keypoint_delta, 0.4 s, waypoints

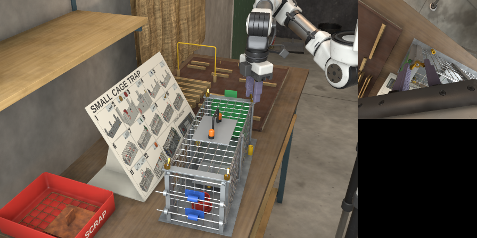R 217 553 1067, 0 100 0, 40 0 -92, 31. Base. Camera 732, -1 51 86, 100 2 0

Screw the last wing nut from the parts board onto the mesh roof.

R500501500517500474483500527 B500500500
